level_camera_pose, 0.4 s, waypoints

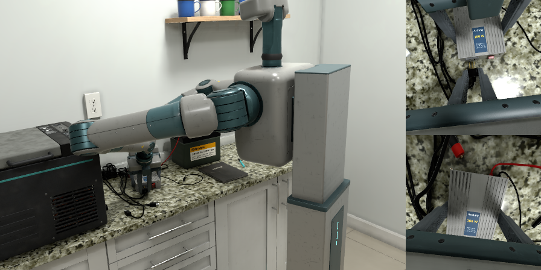R -286 675 1592, 0 100 0, 95 0 32, 108. L -277 665 1487, -13 92 37, 94 0 33, 24. Base. Camera 694, -1 28 96, 100 4 0
R429669648500600500595500532108 L431666622487592537594500533024 B500500500

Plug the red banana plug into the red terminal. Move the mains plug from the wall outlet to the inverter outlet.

R429670648500600500595500533098 L431666622486591540594500533014
